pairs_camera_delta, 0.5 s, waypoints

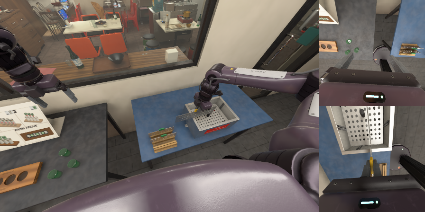R 250 29 692, 0 60 80, 28 77 -58, 8. L -432 -18 459, 0 60 80, 97 -19 15, 110. Base. Camera 839, 0 -60 -80

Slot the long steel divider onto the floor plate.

R: position x=+145 y=-81 z=+75 rotation rx=+0.2 ry=+0.2 rz=+0.0 grip=-7 | L: position x=+1 y=+0 z=+0 rotation rx=+0.1 ry=+0.0 rz=+0.0 | base forward=+0 left=+0 turn_left=+0.0
